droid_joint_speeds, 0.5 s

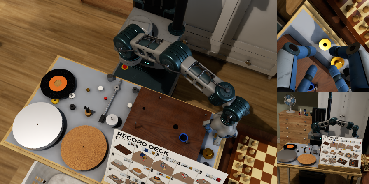R joints -11 -61 57 47 0 76 67, 390 531 862, 0 0 -100, 100 8 0, 48, tips 0 -33 158, 33 0 157, 0 33 157, -33 0 157. Torso joints 531. Base. Camera 907 369 2053, -41 -18 -89, -42 91 1

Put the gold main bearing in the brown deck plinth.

[-0.14, 0.11, 0.12, -0.11, 0.01, 0.01, 0.03, 0.70, 0.000, 0.000, 0.000, 0.000, 0.000, 0.000, 0.000, 0.000, 0.000, 0.000, 0.000, 0.000, -0.003, 0.000, 0.000, 0.000]
